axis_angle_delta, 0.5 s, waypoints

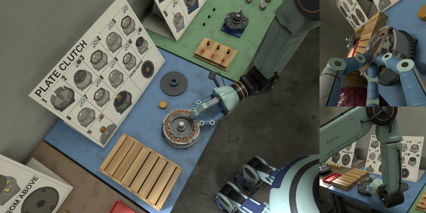R 368 110 77, 21 95 -21, -4 -21 -98, 6, tips 0 -13 147, 8 6 146, -9 5 146. Base. Camera 219 334 747, 34 -22 -91, -64 -77 -6

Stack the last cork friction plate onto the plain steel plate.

position: -0.1 -0.5 0.0; gripper: 0.8; thumb: 0.0 0.0 0.0; index: 0.0 0.0 0.0; middle: -0.1 0.3 0.1
